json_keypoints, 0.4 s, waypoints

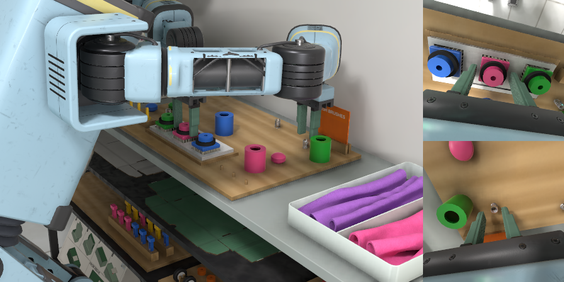R 605 -185 56, 0 0 -100, 0 100 0, 31. L 380 3 57, 0 0 -100, 0 100 0, 61. Base. Camera -385 -1217 612, 52 76 -38, 82 -57 0
{"right": {"points": [604.8, -184.6, 176.1, 604.8, -210.0, 56.2, 604.6, -159.4, 56.1]}, "left": {"points": [380.1, 3.5, 176.7, 379.7, 43.6, 56.6, 379.4, -37.1, 56.8]}, "base": [0.0, 0.0, 0.000]}

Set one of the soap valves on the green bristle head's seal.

{"right": {"points": [604.8, -184.6, 176.1, 604.9, -210.0, 56.2, 604.7, -159.4, 56.1]}, "left": {"points": [380.0, 25.2, 223.4, 379.6, 47.7, 103.4, 379.4, 2.1, 103.5]}, "base": [0.0, -0.1, 0.000]}
